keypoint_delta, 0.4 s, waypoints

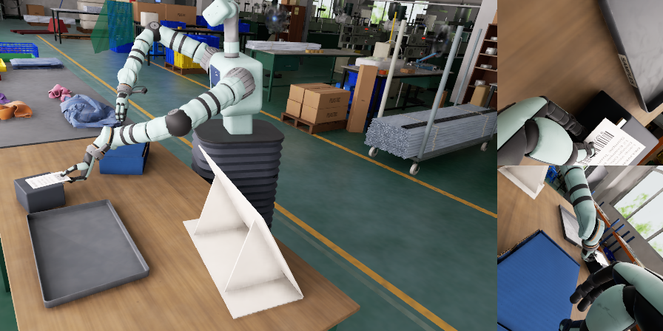R -500 506 1521, -1 99 -17, -4 -17 -98, 20, tips 13 23 104, 18 55 105, 4 56 105. L -567 587 1103, -69 1 -72, -1 -100 0, 0, tips 13 -35 104, 18 -43 105, 3 -44 105. Base. Camera 1462, 4 40 91, 100 -10 0

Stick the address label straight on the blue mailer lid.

R500500500501501504500499495t500500500i500501500m500500500 L502498501t502480491i499513494m501507496 B500500500
